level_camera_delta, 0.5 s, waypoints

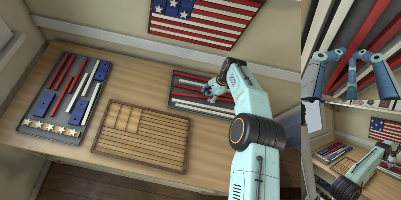R 397 777 447, 0 100 1, 10 -1 99, 10, tips 0 -19 146, 7 8 143, -6 8 144. Base. Camera 1647, 9 88 46, 99 -10 0

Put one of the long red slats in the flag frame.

R490473491500500500490t500517492i495487494m506485493 B500500500
